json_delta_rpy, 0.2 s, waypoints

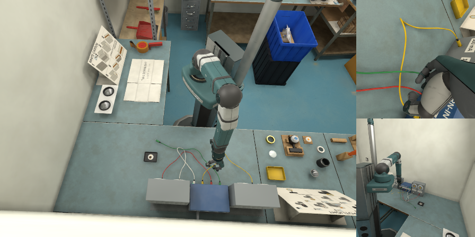R 241 437 84, 59 -7 -80, -60 63 -50, 12, tips 18 28 106, 17 66 107, 7 43 74. Base. Camera 563 559 1267, -25 -40 -88, -85 52 1

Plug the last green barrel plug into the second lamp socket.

{"arm": {"position": {"x": 24.4, "y": -48.9, "z": -6.5}, "rotation": {"roll": 3.3, "pitch": 1.5, "yaw": -11.5}, "grip": 0.13, "thumb": {"thumb_x": 0.1, "thumb_y": -0.6, "thumb_z": -0.2}, "index": {"index_x": 0.0, "index_y": -0.2, "index_z": -0.1}, "middle": {"middle_x": 0.0, "middle_y": 0.0, "middle_z": 0.2}}, "base": {"forward": 0.1, "left": 0.0, "turn_left": 0.0}}
